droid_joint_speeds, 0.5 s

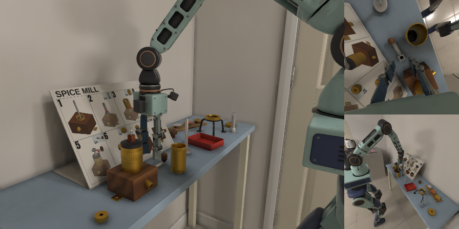R joints 6 46 21 102 -26 37 -47, 522 86 73, 0 0 -100, -98 22 -1, 47. Torso joints 392. Base. Camera 72 635 357, 54 -81 -23, -83 -56 1

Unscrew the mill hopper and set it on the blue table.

[-0.31, -0.23, -0.36, -0.01, 0.52, 0.12, 1.60, 0.60, 0.001, 0.000, 0.000, 0.000]
